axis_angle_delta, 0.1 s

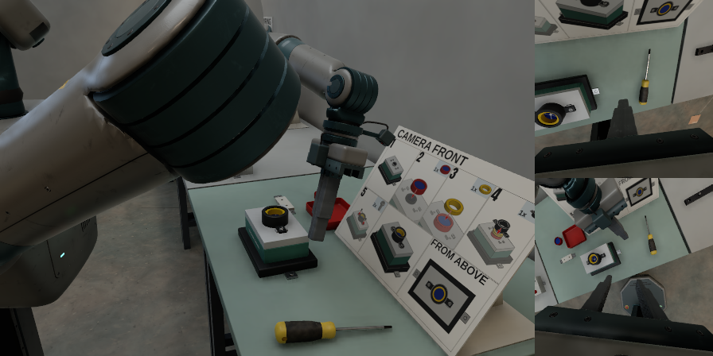R 408 -25 297, 18 19 -96, -27 -93 -24, 56. L 562 -14 140, -23 -23 -95, 28 -95 16, 0. Base. Camera 449 -659 511, 3 93 -37, 100 -4 -1

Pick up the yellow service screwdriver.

right position: 0.0 0.0 0.0; rotation: 0.11 0.89 0.45 0.1
left position: 0.0 -0.7 -0.4; rotation: 0.47 -0.77 -0.43 1.2; gripper: 4.0
base: 0.0 0.0 0.0
